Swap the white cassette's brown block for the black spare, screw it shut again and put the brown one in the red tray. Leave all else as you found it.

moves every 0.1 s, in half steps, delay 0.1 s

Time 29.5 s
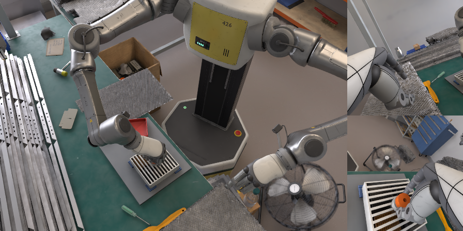C555 R488738367500600500599500488015t515529634i517573635m507547576r489544568e428666441 L551702330448585493570547554023t514477634i516422635m507453580r489457572e673658385

R498498503500454500500t501511498m500500497r500500497
R499498502500412500500t500510498m500500497r500500497
R502500501500390500500t501509498i502488497m500500497r500501497
R502498501500386500500t500509498m500500497r500501497
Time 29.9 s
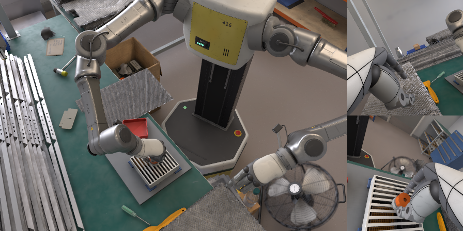C555 R487738367501600499591500541014t515530634i516574635m507547573r489544564e439669431 L551702330448585493570547554023t514477634i516422635m507453580r489457572e673658385

R501498503501386503500t500509498m500500497r500501497
R500498504501386503500t500510498i501490498m500500497
R500498504501386503500t500510498m500501498r500501498
R501498503501386503500t500510498i501489498
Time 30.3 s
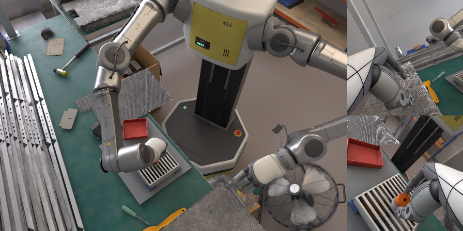C555 R487738367502600499531500595015t515529634i516574635m507547569r489545561e458667419 L551702330448585493570547554023t514477634i516422635m507453580r489457572e673658385

R500498504500386504500t501510498m500501499r500502499
R500498504500386504500t500510497e549450480
R500498504501386503500t500511497
R500498504501386503500t500511497
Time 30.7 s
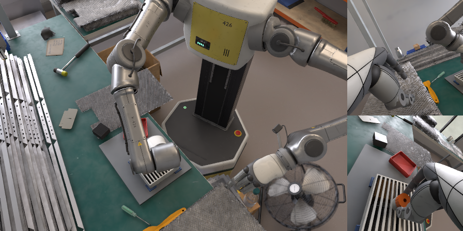C555 R488738367501600500451500587016t515528634i516573635m507548568r489547560e467656415 L551702330448585493570547554023t514477634i516422635m507453580r489457571e673658385

R500498504499386502500t501512498i502491498
R498498503499386502500t500512498
R498498503500386500500t501512497
R498498503500386500500t500512497
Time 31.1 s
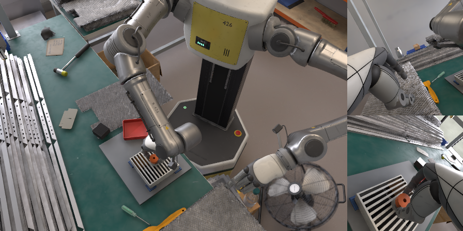C555 R488738367500600500405500532016t515528634i517572635m507548568r489547560e467646416 L551702330448585493570547554023t514477634i516422635m507453580r489457572e673658385

R498500503500386500500t500512497
R498500503500394500500t500512497e465452528
R500498504498432499500t501512497
R500498504498474499500t501512497
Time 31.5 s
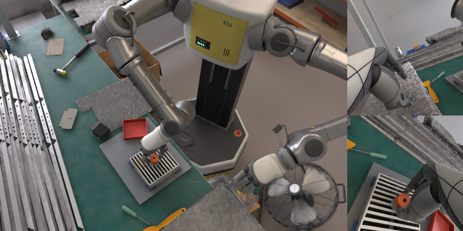C555 R488738367500600500412500453016t515528634i517573635m507548568r489547560e459633422 L551702330448585493570547554023t514477634i516422635m507453580r489457571e673658385

Rt501512498
Rt501512498
R498500503500502500500t501509498i501493498
R498500503500510500500t500503499i500498499
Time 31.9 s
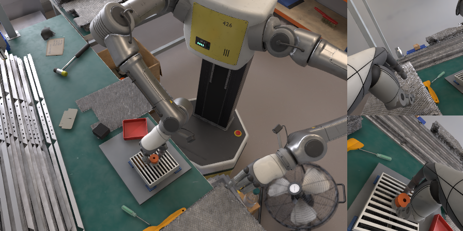C555 R488737367500600500412500452016t515528634i517573635m507548568r489547560e458633423 L551702330448585493570547554023t514477634i516422635m507453580r489457571e673658385

R498498503500524500500t500499500i500501500
R498498503500558500500
R499500502500592500500i500501500
R502500501499608502500t500500499i500501500
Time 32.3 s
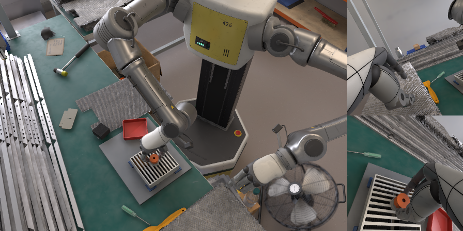C555 R487737367500600500400500490019t514526635i517574635m507548568r489547560e463638419 L551702330448585493570547554023t514477634i516422635m507453580r489457572e673658385

R502500501499612502500t500498499i500503500
R499498502500612500500
R498498503500610500500
R500500504500610500500m500499505r500498504
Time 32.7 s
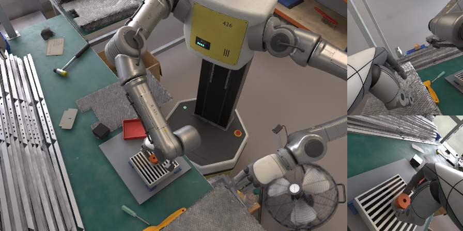C555 R487737367500600500425500566022t514524634i517577635m507548568r489547560e468651415 L551702330448585493570547554023t514477634i516422635m507453580r489457572e673658385

R501500503500610500500m500498507r500497507
R499500502500610500500i500501500m500498508r500497507
R501500503498612499500i499501500m500500507r500499506
R498500503498610499500r500500504
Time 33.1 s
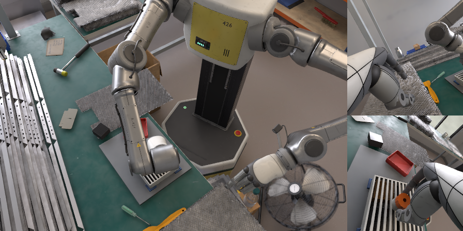C555 R488738367499600501486499599021t514524634i517577635m507546576r489544567e467661415 L551702330448585493570547554023t514477634i516422635m507453580r489457572e673658385

R497498505498610499500r500500503
R497498505498612499500
R498498503498612499500m499500501e413516546
R498498503499612497500
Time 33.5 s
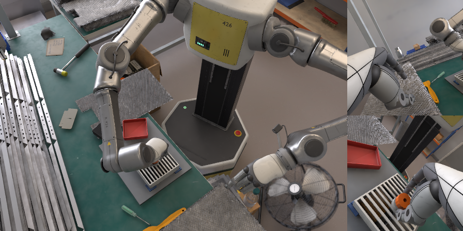C555 R488738367498600500570501572022t514524634i516578635m507547579r489544571e449668424 L551702330448585493570547554023t514477634i516422635m507453580r489457572e673658385

R498498503499612497500
R498496503498612496500
R501496503498604496500
R501494503498568496500
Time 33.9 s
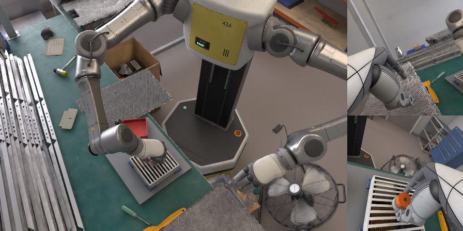C555 R488738367499600501600501500022t514524634i516578635m506547580r489544571e430667438 L551702330448585493570547554023t514477634i516422635m507453580r489457572e673658385

hold
hold
hold
Ri500499500
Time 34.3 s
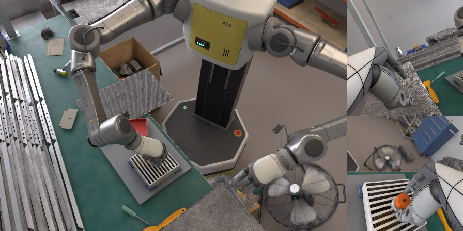C555 R488738367500600501599500489022t514524634i516578635m506547580r489544571e428666441 L551702330448585493570547554023t514477634i516422635m507453580r489457572e673658385

Rt500503500i500496500
hold
Rt501503501i500496500
Rt500503501i500496500
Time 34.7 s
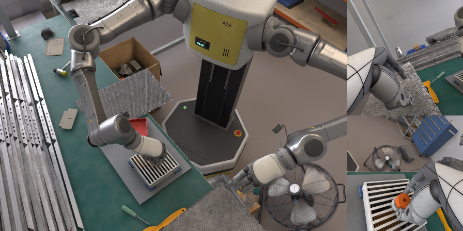C555 R488737367500600500599500489017t515527634i516574635m506547580r489544571e428666441 L551702330448585493570547554023t514477634i516422635m507453580r489457572e673658385

Rt501503500i500495500
Rt500501500i500499500
Rt500505499i500495499m500500499r500500499
Rt501510498i501491498m500500497r500500497
Rt501512497i502489497m500500496
R498500503500494500500t501511497r500500497
R498500503500454500500t501512497i501488497m500500497r500500497
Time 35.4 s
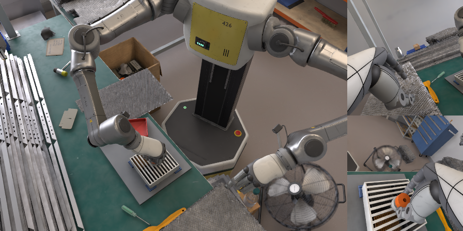C555 R487738367500600500600500490014t515529634i517573635m506547576r489544568e428666441 L551702330448585493570547554023t514477634i516422635m507453580r489457572e673658385

R501500503500412500500t501511498m500500497r500500497
R501500503500392500500t500510498m500500497r500500497
R501498503500386500500t501511498i502487497m500500497r500501497
R501498503501384503500t501511497m500500497r500501497
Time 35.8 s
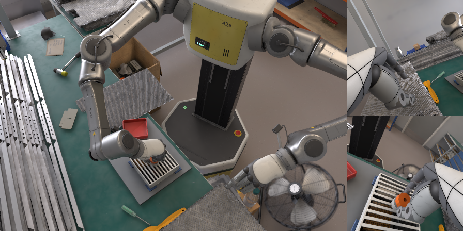C555 R487738367501600500581499559014t515529634i516573635m507547572r489544564e444669427 L551702330448585493570547554023t514477634i516422635m507453580r489457572e673658385

R501498503501386503500t501511497m500500497r500501497
R501498503501386503500t500511497m500501497r500501498
R500498504501386503500t500511498r500501499
R500498504500386504500t500511498m500501499r500502499e567458472
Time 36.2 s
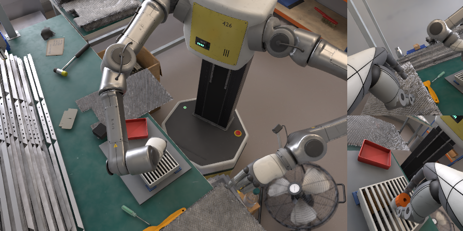C555 R488738367502600500511500599015t515529634i516573635m507548568r489545561e462665417 L551702330448585493570547554023t514477634i516422635m507453580r489457572e673658385

R500498504500386504500t500511497m500501499
R500498504499384502500t500512497
R498500503499384502500t500512497
R498498503499386502500t500512497i501489497
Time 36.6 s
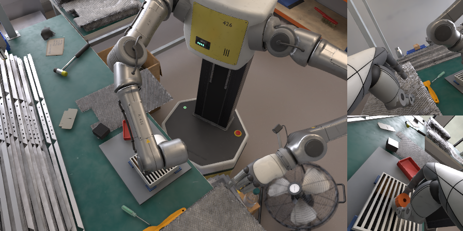C555 R488738367501600500442501581016t515528634i517572635m507549568r489547560e467656415 L551702330448585493570547554023t514477634i516422635m507453580r489457572e673658385

R498498503499386502500t500512497
R498500503499386502500t501512497
R498498503499386502500t501512497
R500498504500386500500t501513498
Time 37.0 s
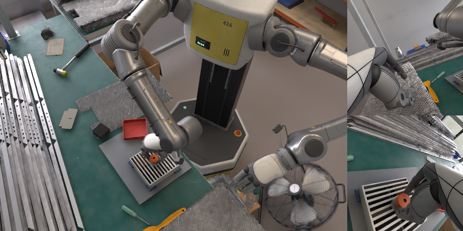C555 R488737367500600500400500500016t515528634i516572635m507549567r489547560e463640419 L551702330448585493570547554023t514477634i516422635m507453580r489457572e673658385

R500500504500396500500t501513498e465452528
R500498504500434500500t500513498
R500498504500474500500t500513497
Rt500512497
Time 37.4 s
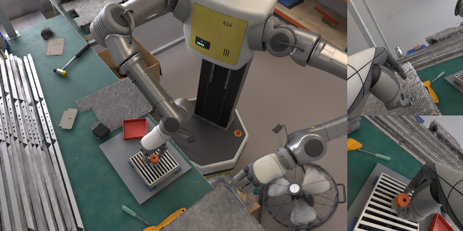C555 R488737367500600500413500451015t515529635i516573635m507549567r489547560e458633423 L551702330448585493570547554023t514477634i516422635m507453580r489457572e673658385

R498500503t500512497
Rt500509498i502491498
R498500503500510500500t500503499i501497499
R498500503500526500500t500499500i500501500
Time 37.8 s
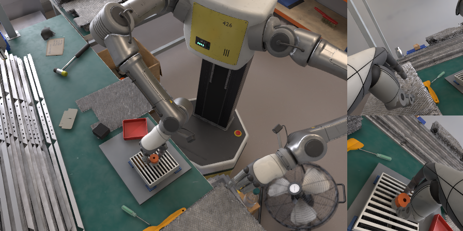C555 R488737367500600500412500452016t515528634i517573635m507549567r489547560e458633423 L551702330448585493570547554023t514477634i516422635m507453580r489457572e673658385

R499500502500560500500
R499498502499592502500i499501500
R500498500499608502500t500500499i500501500
R500500500500612500500t500499500i500503500
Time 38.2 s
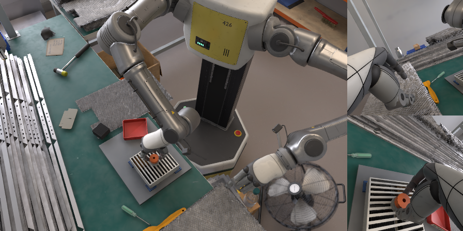C555 R488737367500600500401500511019t514526634i516574635m507549567r489547560e465641418 L551702330448585493570547554023t514477634i516422635m507453580r489457572e673658385

R501500503500610500500t500497500
R500500504500610500500
R500498504500612500500m500499505r500498504
R498498503500612500500i500501500m500499506r500497507
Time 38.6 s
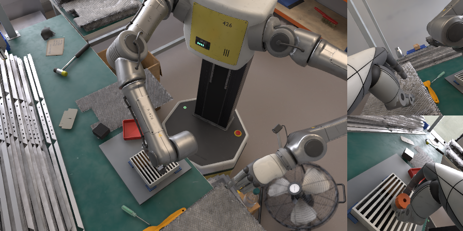C555 R488737367500600500440500580023t514523634i516577635m507548569r489546561e468655415 L551702330448585493570547554023t514477634i516422635m507453580r489457572e673658385

R499500502500612500500m500500506r500497507
R499500502498610499500m500500507r500499506
R498500503498610499500m500500502r500500504
R498500503498610499500m500500502
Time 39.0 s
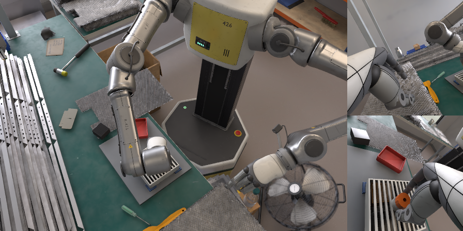C555 R488737367500600500516500599023t514523634i516578635m507547577r489544570e462665417 L551702330448585493570547554023t514477634i516422635m507453580r489457572e673658385

R498498503498612499500m500500502
R498498503499612497500m500499504r500500501e412516548
R498498503499612497500m500500502
R498498503499614497500m500500502
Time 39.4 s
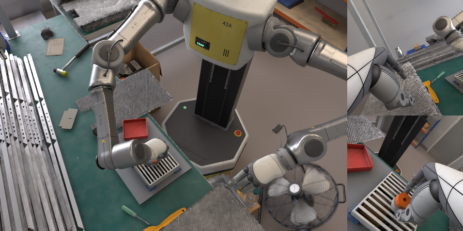C555 R488738367499600500583501556023t514523634i516578635m507547579r489544571e444668427 L551702330448585493570547554023t514477634i516422635m507453580r489457572e673658385

R498496503498614496500
R500496504498604496500
R500494504498566496500
R501496503498526496500
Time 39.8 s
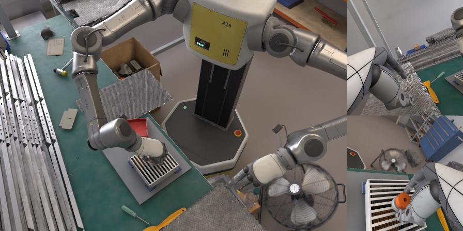C555 R488737367499600501600501491023t514523634i516578635m507547580r489544571e428666440 L551702330448585493570547554023t514477634i516422635m507453580r489457572e673658385

hold
hold
hold
hold
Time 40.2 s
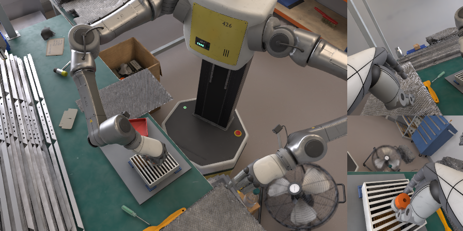C555 R488738367500600500599500488023t514523634i516578635m507547580r489544571e428666441 L551702330448585493570547554023t514477634i516422635m507453580r489457572e673658385

Rt501504500i500497500
Rt501506500i500496500
Ri500496500
Rt501505500i500496500
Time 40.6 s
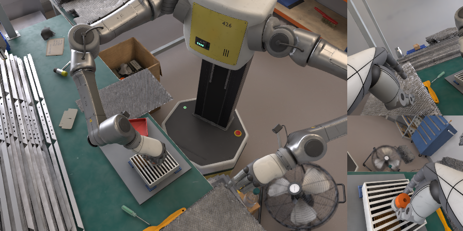C555 R488737367501600500599499489017t515527635i516575635m507547580r489544571e428666441 L551702330448585493570547554023t514477634i516422635m507453580r489457572e673658385

Rt500499500i500496500
Rt500502499i500499500
Rt501507498i501496499m500500499r500500499
Rt501512498i501492498m500500496r500500497
Rt501513497i501490497
Rt501512497m500500496r500500497
R499498502500476500500t501512497i501490497m500500497r500500497
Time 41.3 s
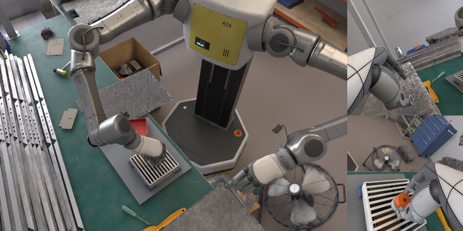C555 R488738367501600500599499489015t515529634i517573635m507547577r489544568e427666441 L551702330448585493570547554023t514477634i516422635m507453580r489457572e673658385

R499498502500432500500t501512498i501490498m500500497r500500497
R501498503500398500500t500511498i501489498m500500497r500500497
R501498503500386500500t501510498m500500497r500501497
R501498503501386503500t501510497i502488497m500500497r500501497
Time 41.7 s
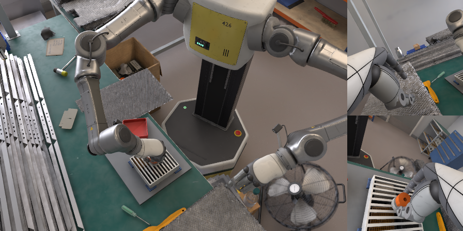C555 R487738367501600499591499540014t515530634i516574635m507547573r489544564e441669429 L551702330448585493570547554023t514477634i516422635m507453580r489457572e673658385

R501498503501386503500t501510497m500500497r500501497
R502498504501386503500t500510497m500501497
R500498504501386503500t500510498r500501498
R500498504501384503500t500511498m500501499
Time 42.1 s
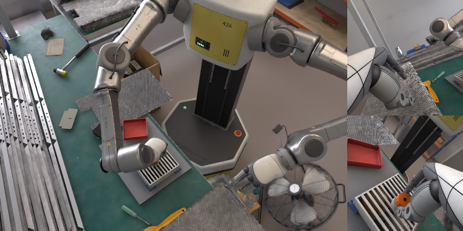C555 R488738367502600500532500595015t515529634i517573635m507548569r489545561e460666418 L551702330448585493570547554023t514477634i516422635m507453580r489457572e673658385

R500498504501386503500t500511498m500501499r500501499
R500498504500386504500t500512497i501490498e541446485
R498498503500384504500t501512497
R498498503501386503500t500512497
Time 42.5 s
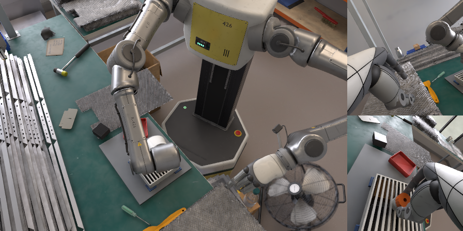C555 R488737367501600500451500587016t515529634i516573635m507549567r489546560e468655415 L551702330448585493570547554023t514477634i516422635m507453580r489457572e673658385

R498498503500386500500t501512497
R498498503500388500500t501512497
R498498503499388502500t501512497
R498498503499388502500t501512497
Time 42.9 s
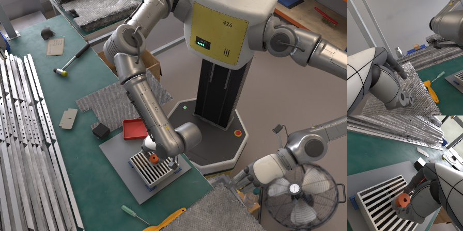C555 R488737367500600500402500521016t515528634i516573635m507549567r489546560e465642418 L551702330448585493570547554023t514477634i516422635m507453580r489457572e673658385

R498498503500388500500t501512497
R498498503500414500500t500512497
R498498503500458500500t500512498
Rt500512498
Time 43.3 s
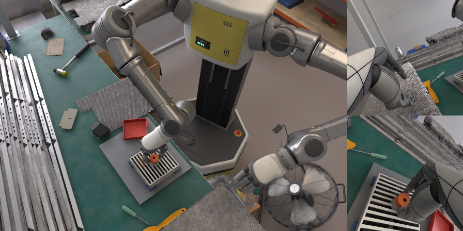C555 R488737367499600500412499453016t515529634i516573635m507549567r489546560e458634422 L551702330448585493570547554023t514477634i516422635m507453580r489457572e673658385

R499498502498500499500t500512497
Rt500512497
Rt500512497
R498498503500506500500t500506499i501495499
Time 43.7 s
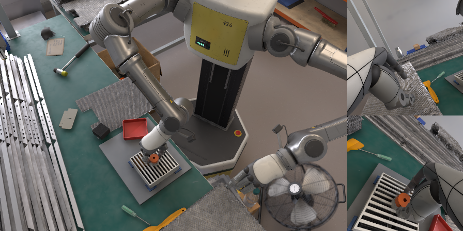C555 R488737367499600500413499451016t515529634i516573635m507549567r489546560e458634423 L551702330448585493570547554023t514477634i516422635m507453580r489457572e673658385

R498498503500516500500t500500501i500500501
R496498502500542500500t500499500i500501500e523516485
R498498503500578500500
R499498502500602500500t500500499i500501499
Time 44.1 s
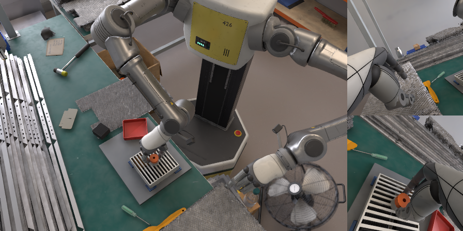C555 R487737367499600500407500464018t515526635i516574636m507549567r489546560e460635421 L551702330448585493570547554023t514477634i516422635m507453580r489457572e673658385

R500500500500610500500i500502500
R499500502500612500500t500498500i500503500
R500500504500612500500t500498500i500502500
R500500504500612500500
